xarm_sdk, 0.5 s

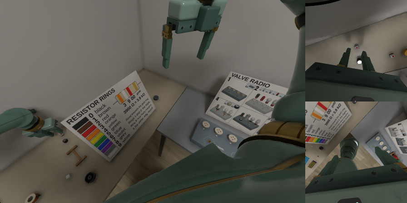R 341 -230 462, 0 0 -100, 0 -100 0, 110. L 559 370 50, 12 0 -99, 0 -100 0, 34. Base. Camera 124 -32 606, 58 -26 -77, -41 -91 0
right.set_servo_cartesian([341.4, -230.0, 462.4, 180.0, 0.2, 0.1])
right.set_gripper_position(850)
left.set_servo_cartesian([559.2, 369.7, 50.2, 179.9, -6.9, 0.1])
left.set_gripper_position(260)
base.move(0.0, 0.0, 0.0)

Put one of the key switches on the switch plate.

left.set_servo_cartesian([565.9, 370.8, 40.9, 179.9, -6.9, 22.2])
base.move(0.1, -0.1, 0.0)
